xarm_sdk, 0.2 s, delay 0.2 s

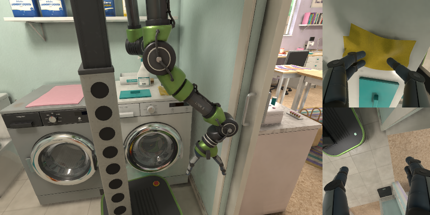R 253 -287 731, 7 -3 -100, 94 -34 8, 126, tips 0 -75 146, 12 74 147, -12 74 147. L 328 430 905, 1 7 -100, -14 -99 -7, 48, tips 0 33 145, 12 -32 147, -12 -32 147. Base. Camera -101 -761 1282, 29 87 -41, 95 -33 -2
right.set_servo_cartesian([253.5, -287.2, 730.7, 175.6, 0.2, 70.0])
right.set_gripper_position(850)
right.move_thumb(0.0, -74.9, 145.6)
right.move_index(11.5, 73.7, 146.7)
right.move_middle(-11.5, 73.7, 146.7)
left.set_servo_cartesian([328.2, 429.7, 904.6, -176.2, 0.1, -8.0])
left.set_gripper_position(322)
left.move_thumb(0.0, 32.9, 145.3)
left.move_index(11.5, -31.9, 146.6)
left.move_middle(-11.5, -32.1, 146.6)
base.move(0.0, 0.0, 0.0)

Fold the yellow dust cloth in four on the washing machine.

right.move_index(11.5, 73.6, 146.8)
right.move_middle(-11.5, 73.6, 146.8)
left.set_servo_cartesian([328.5, 429.2, 890.3, -177.9, 0.2, -10.9])
left.set_gripper_position(324)
left.move_thumb(0.0, 33.3, 145.3)
left.move_index(11.5, -32.3, 146.5)
left.move_middle(-11.5, -32.2, 146.5)
base.move(0.2, -0.1, 0.0)
